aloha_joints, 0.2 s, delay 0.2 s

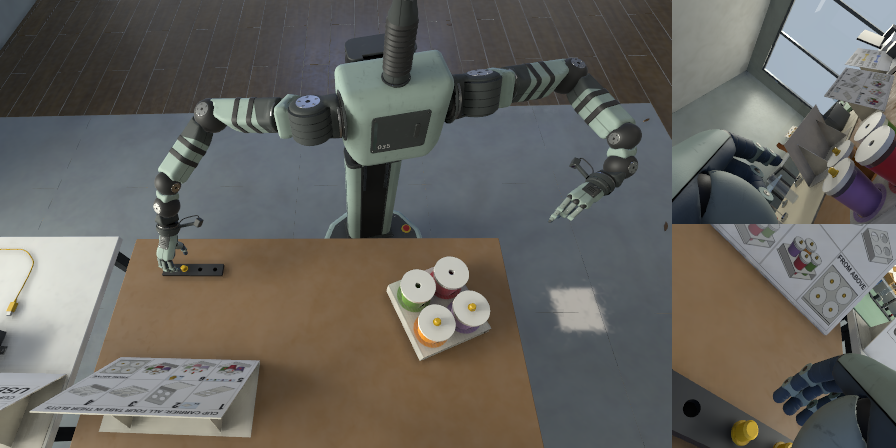R joints 104 122 53 77 29 -8 -103, 195 -693 69, 0 1 -100, 88 -47 0, 44, tips 13 11 105, 18 68 105, 3 68 105, -11 68 102. L joints 117 109 59 101 43 -58 -136, 356 374 257, 29 -55 -78, -37 69 -62, 61, tips 13 11 103, 13 -89 104, 6 -36 62, -8 -34 56. Torso joints 798. Base. Camera 734 -228 1106, -48 4 -87, 17 98 -5
[2.045, 1.902, 1.029, 1.766, 0.759, -1.008, -2.368, 0.75, 0.013, 0.011, 0.103, 0.013, -0.089, 0.104, 0.006, -0.036, 0.062, -0.008, -0.034, 0.056, 1.823, 2.127, 0.932, 1.336, 0.505, -0.137, -1.801, 0.55, 0.013, 0.011, 0.105, 0.018, 0.068, 0.105, 0.003, 0.068, 0.105, -0.011, 0.068, 0.102, 0.798, 0.000, 0.000, 0.000]

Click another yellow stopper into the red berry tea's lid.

[2.045, 1.901, 1.029, 1.767, 0.759, -1.006, -2.368, 0.75, 0.014, 0.010, 0.103, 0.013, -0.089, 0.104, 0.006, -0.036, 0.062, -0.008, -0.034, 0.056, 1.858, 2.109, 0.879, 1.302, 0.483, -0.141, -1.796, 0.47, 0.013, 0.016, 0.105, 0.018, 0.064, 0.105, 0.003, 0.064, 0.105, -0.011, 0.064, 0.102, 0.798, 0.000, 0.000, 0.000]
